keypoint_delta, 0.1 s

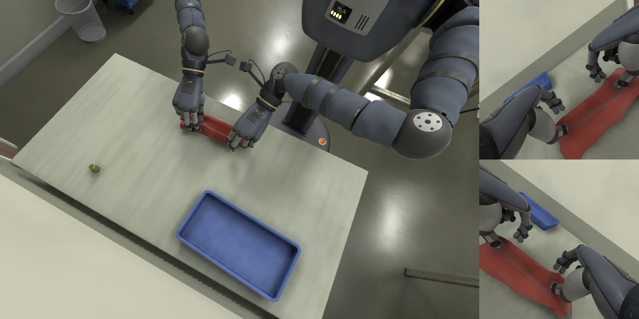R -98 620 359, 6 96 -27, -27 -24 -93, 23, tips 15 29 124, 24 68 125, 6 67 125, -10 40 65, -21 39 58. L 21 620 301, -22 97 -13, 56 24 80, 26, tips 15 -27 124, 23 -67 125, 6 -67 125, -10 -41 63, -21 -40 57. Camera 1536, 4 93 36, 100 -5 0

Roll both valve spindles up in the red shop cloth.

R500502500502501506499498496t500495501i500500500m500501501r500500501l500500501 L500499500502501504497499496t500501500i500500500m500501500r500500501l500500501
